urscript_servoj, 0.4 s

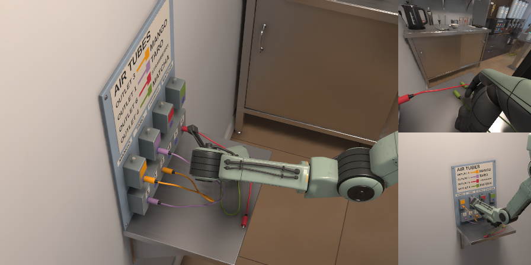R joints -12 31 62 -37 -108 155, 658 -36 30, 39 -28 -88, -75 -65 -12, 13, tips 22 33 129, 23 79 130, 8 52 89, -14 48 79. Torso joints 731. Camera 420 879 1291, 20 -61 -77, -94 -33 1
servoj([-0.2107, 0.5425, 1.0830, -0.6474, -1.8881, 2.7097])
rq_move(225)
set_thumb([0.022, 0.033, 0.129])
set_index([0.023, 0.079, 0.130])
set_middle([0.008, 0.052, 0.089])
set_ring([-0.014, 0.048, 0.079])
set_torso([0.731])

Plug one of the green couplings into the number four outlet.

servoj([-0.1959, 0.5564, 1.0060, -0.6364, -1.8390, 2.7500])
set_index([0.023, 0.079, 0.131])
set_middle([0.008, 0.052, 0.090])
set_ring([-0.014, 0.048, 0.080])
